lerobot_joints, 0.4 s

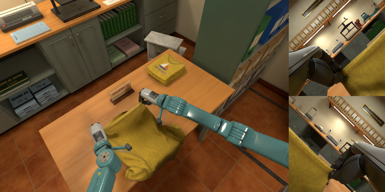R joints 55 13 -34 79 4 -49 30, 728 -124 167, 53 7 -85, 84 11 53, 0, tips 15 35 125, 22 49 125, 4 45 124. L joints 88 30 -94 79 13 -42 82, 726 130 167, 52 -7 -85, -84 12 -53, 0, tips 15 -37 125, 22 -50 125, 3 -47 126. Torso joints 284. Base. Camera 304 177 880, 48 -37 -80, -66 -75 -5
{"right_j1.pos": 54.7, "right_j2.pos": 12.5, "right_j3.pos": -33.6, "right_j4.pos": 78.7, "right_j5.pos": 4.1, "right_j6.pos": -49.3, "right_j7.pos": 30.0, "right_grip.pos": 0, "right_thumb_x.pos": 15.4, "right_thumb_y.pos": 34.8, "right_thumb_z.pos": 124.6, "right_index_x.pos": 21.5, "right_index_y.pos": 48.5, "right_index_z.pos": 125.1, "right_middle_x.pos": 4.4, "right_middle_y.pos": 44.9, "right_middle_z.pos": 124.2, "left_j1.pos": 88.0, "left_j2.pos": 29.7, "left_j3.pos": -93.7, "left_j4.pos": 79.3, "left_j5.pos": 13.1, "left_j6.pos": -42.0, "left_j7.pos": 81.5, "left_grip.pos": 0, "left_thumb_x.pos": 15.0, "left_thumb_y.pos": -36.8, "left_thumb_z.pos": 124.9, "left_index_x.pos": 22.0, "left_index_y.pos": -50.0, "left_index_z.pos": 125.5, "left_middle_x.pos": 3.1, "left_middle_y.pos": -47.4, "left_middle_z.pos": 125.6, "t1.pos": 284.0, "forward.pos": 0.0, "left.pos": 0.0, "turn_left.pos": 0.0}

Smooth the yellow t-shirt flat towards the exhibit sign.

{"right_j1.pos": 51.1, "right_j2.pos": 13.7, "right_j3.pos": -33.3, "right_j4.pos": 86.2, "right_j5.pos": 2.6, "right_j6.pos": -53.2, "right_j7.pos": 31.1, "right_grip.pos": 0, "right_thumb_x.pos": 18.3, "right_thumb_y.pos": 66.3, "right_thumb_z.pos": 110.5, "right_index_x.pos": 18.8, "right_index_y.pos": 28.2, "right_index_z.pos": 115.0, "right_middle_x.pos": 5.1, "right_middle_y.pos": 37.2, "right_middle_z.pos": 119.6, "left_j1.pos": 87.0, "left_j2.pos": 33.4, "left_j3.pos": -92.9, "left_j4.pos": 87.1, "left_j5.pos": 11.3, "left_j6.pos": -46.1, "left_j7.pos": 82.5, "left_grip.pos": 0, "left_thumb_x.pos": 18.5, "left_thumb_y.pos": -68.4, "left_thumb_z.pos": 110.4, "left_index_x.pos": 18.5, "left_index_y.pos": -30.1, "left_index_z.pos": 115.5, "left_middle_x.pos": 5.7, "left_middle_y.pos": -36.3, "left_middle_z.pos": 119.1, "t1.pos": 284.0, "forward.pos": 20.9, "left.pos": -1.7, "turn_left.pos": 0.0}
